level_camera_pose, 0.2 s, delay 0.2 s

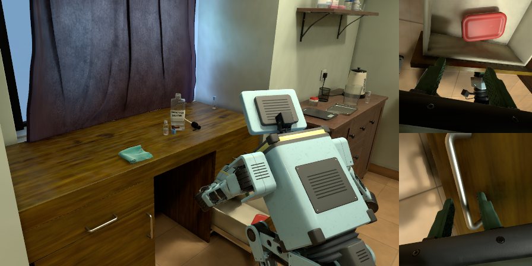R 553 1216 1575, -61 70 37, -52 -71 48, 36. L 339 967 1567, 28 96 6, 64 -24 73, 60. Base. Camera 1399, 1 36 93, 100 -4 0
R638804644439570537448429548036 L585742642528596506564476573060 B500500500

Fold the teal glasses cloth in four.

R642800641
